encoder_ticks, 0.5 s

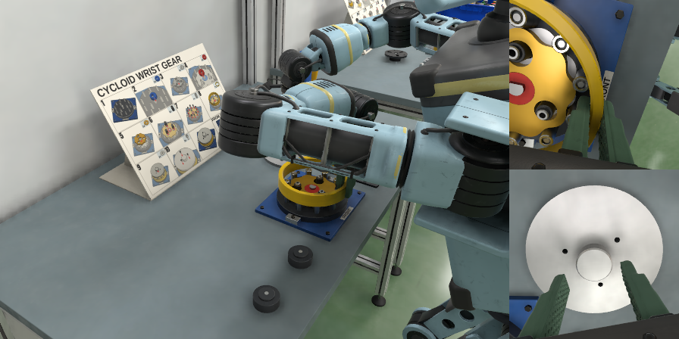R joints 114 29 -108 84 -85 74 -140, 549 -164 61, -1 0 -100, 24 -97 0, 54. L joints 114 15 -105 124 -96 76 19, 309 19 71, 0 0 -100, -100 0 0, 10. Torso joints 455. Base. Camera 12 855 688, 46 -70 -54, -84 -54 0
3344,2374,819,3004,1082,2892,460,54,3343,2220,852,3456,959,2916,2263,10,455,0,0,2048

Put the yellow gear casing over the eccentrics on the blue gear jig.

3346,2375,819,3006,1082,2893,461,54,3345,2217,841,3456,947,2907,2269,0,455,0,0,2048
